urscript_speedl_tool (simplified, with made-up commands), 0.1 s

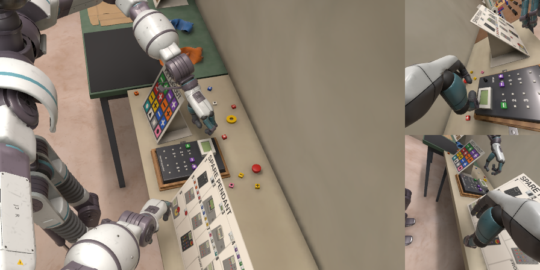R -136 1216 699, 3 100 6, 37 -6 93, 70, tips 21 13 153, 30 103 155, 6 104 155. L 24 1174 1090, 16 98 -9, -63 17 75, 12, tips 24 -35 133, 26 -82 135, 9 -55 93. Base. Camera 2094, 1 74 67, 100 -1 0

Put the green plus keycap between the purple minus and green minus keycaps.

right: speedl(in_tool([0.000, 0.000, 0.000, 0.00, 0.00, 0.00]), a=5)
right: rq_move(105)
right: set_thumb([0.000, 0.000, 0.000])
right: set_index([0.000, 0.000, 0.000])
right: set_middle([0.000, 0.000, 0.000])
left: speedl(in_tool([-0.044, 0.024, 0.019, -0.05, 0.16, 0.42]), a=5)
left: rq_move(227)
left: set_thumb([0.000, 0.000, 0.000])
left: set_index([0.000, 0.000, 0.000])
left: set_middle([0.000, 0.000, 0.000])
set_base([0.000, 0.000, 0.00])
